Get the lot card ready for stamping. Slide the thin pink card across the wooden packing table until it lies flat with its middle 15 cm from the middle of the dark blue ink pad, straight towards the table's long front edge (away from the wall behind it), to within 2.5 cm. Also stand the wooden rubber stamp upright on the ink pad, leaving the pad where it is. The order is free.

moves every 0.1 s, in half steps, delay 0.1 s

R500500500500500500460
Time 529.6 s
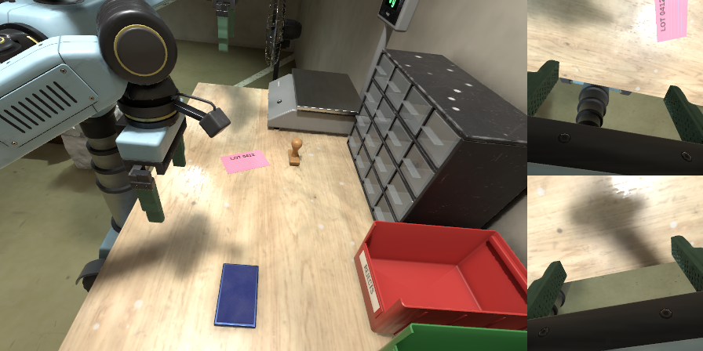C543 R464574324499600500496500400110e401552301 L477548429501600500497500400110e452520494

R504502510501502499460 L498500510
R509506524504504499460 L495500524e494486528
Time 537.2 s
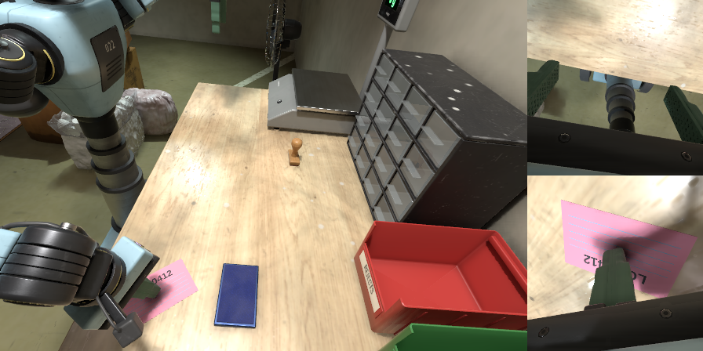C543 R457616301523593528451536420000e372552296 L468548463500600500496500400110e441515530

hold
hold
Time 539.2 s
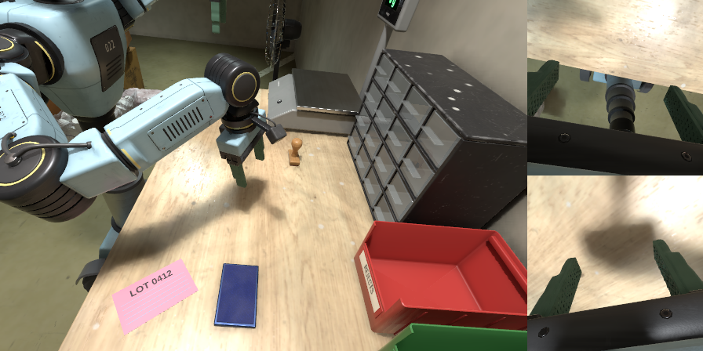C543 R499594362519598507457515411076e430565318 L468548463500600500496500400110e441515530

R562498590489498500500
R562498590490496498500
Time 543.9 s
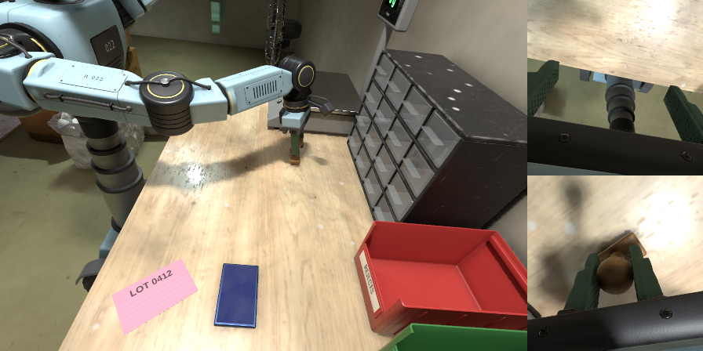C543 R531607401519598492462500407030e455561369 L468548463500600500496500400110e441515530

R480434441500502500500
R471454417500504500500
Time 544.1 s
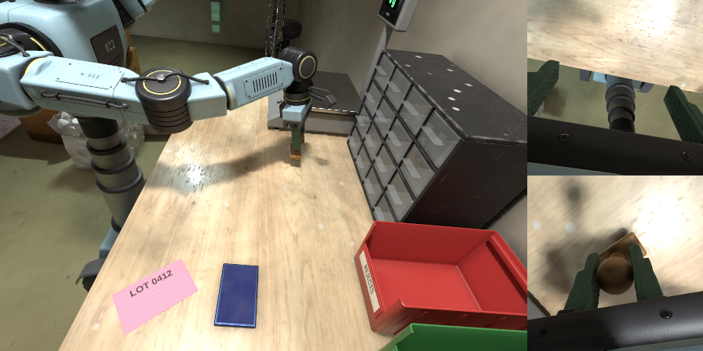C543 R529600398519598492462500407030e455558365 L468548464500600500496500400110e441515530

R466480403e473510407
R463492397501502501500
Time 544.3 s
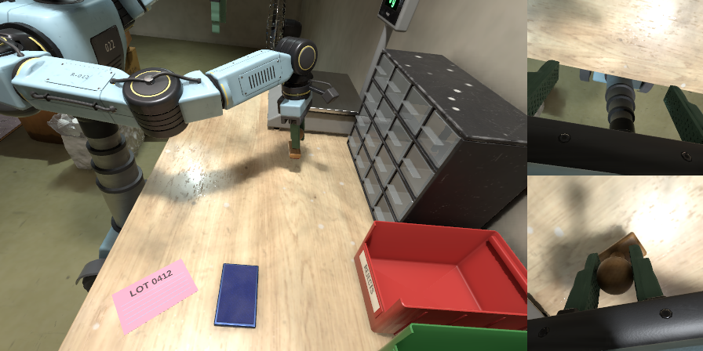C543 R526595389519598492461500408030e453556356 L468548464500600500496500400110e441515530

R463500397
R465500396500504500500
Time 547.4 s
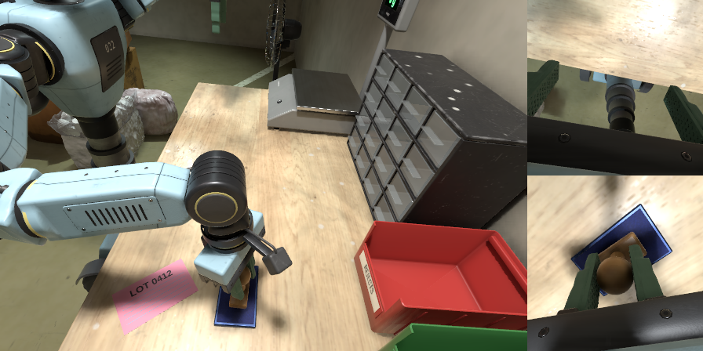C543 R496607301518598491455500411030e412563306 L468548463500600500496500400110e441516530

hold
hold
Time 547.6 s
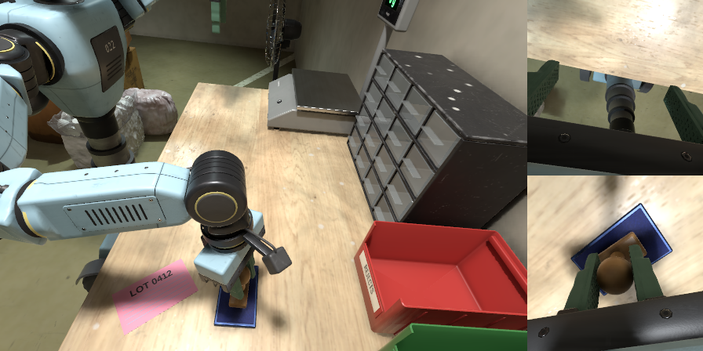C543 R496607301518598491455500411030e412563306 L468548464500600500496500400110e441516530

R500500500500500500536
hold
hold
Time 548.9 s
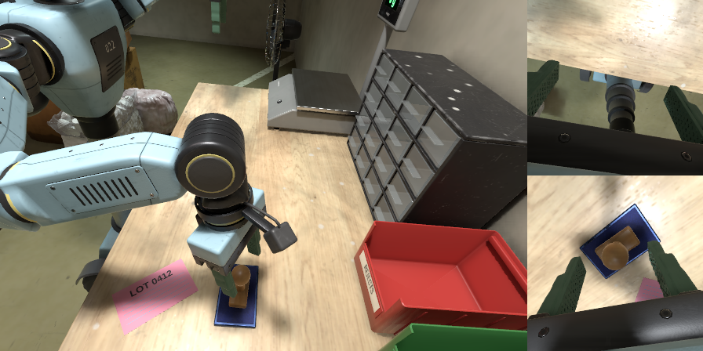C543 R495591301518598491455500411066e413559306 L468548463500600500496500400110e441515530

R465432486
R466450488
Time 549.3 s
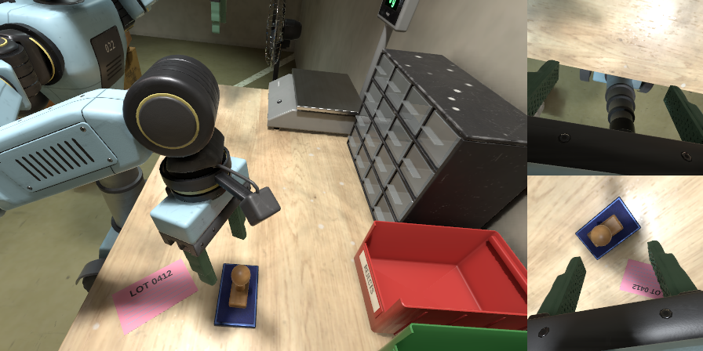C543 R488578298518598491455500411066e410554304 L468548464500600500496500400110e441515530

R496494498
hold
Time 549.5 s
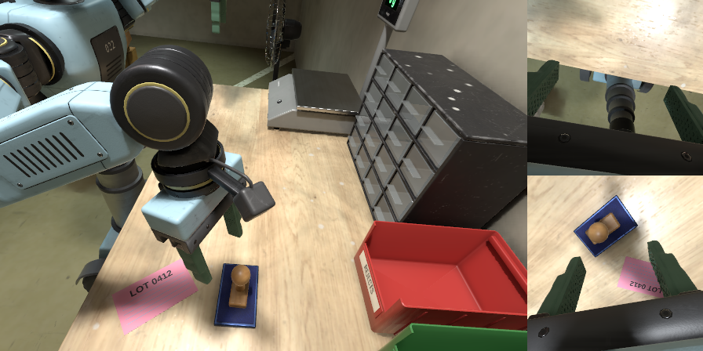C543 R487577298518598491455500411066e409553304 L468548464500600500496500400110e441515530

hold
hold
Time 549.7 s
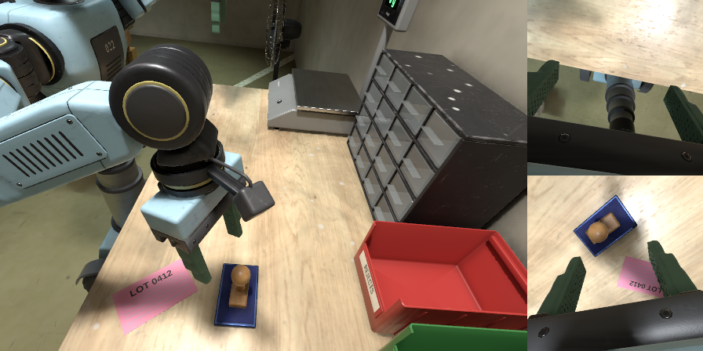C543 R487577298518598491455500411066e409553304 L468548463500600500496500400110e441515530

hold
hold
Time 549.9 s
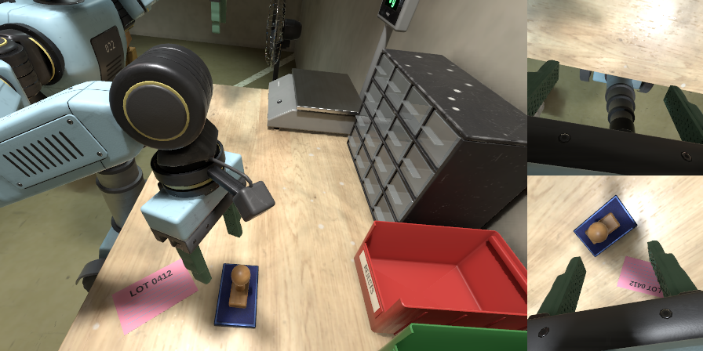C543 R487577298518598491455500411066e409553304 L468548463500600500496500400110e441515530

hold
hold
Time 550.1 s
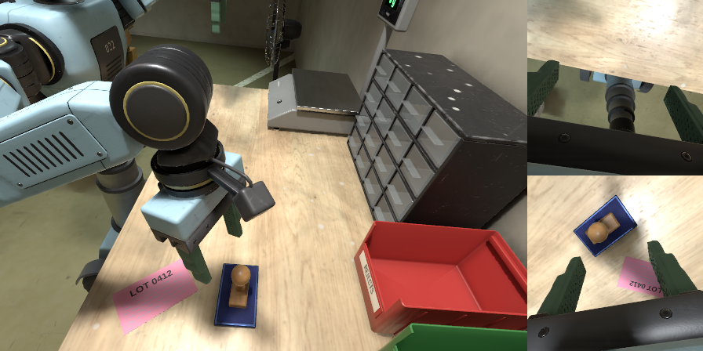C543 R487577298518598491455500411066e409553304 L468548463500600500496500400110e441515530

hold
hold
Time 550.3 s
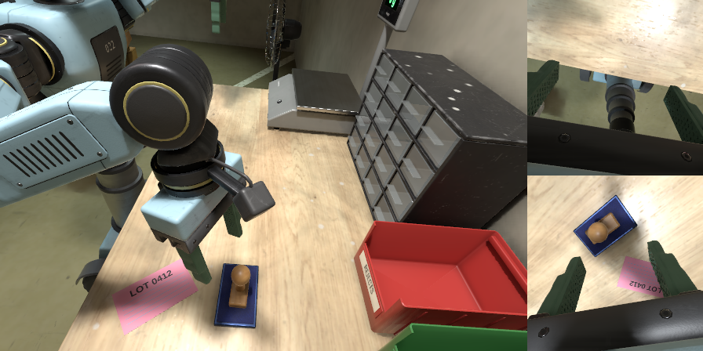C543 R487577298518598491455500411066e409553304 L468548463500600500496500400110e441515530

done
